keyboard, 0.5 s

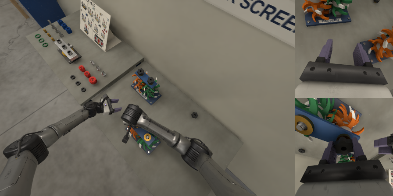R -66 692 153, 0 100 0, -99 0 16, 42. L -198 792 301, 82 46 34, 38 -1 -93, 55. Base. Head 0 66. Camera 917, 0 91 41, 100 0 0

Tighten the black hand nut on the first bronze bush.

R> w1 e55 x8
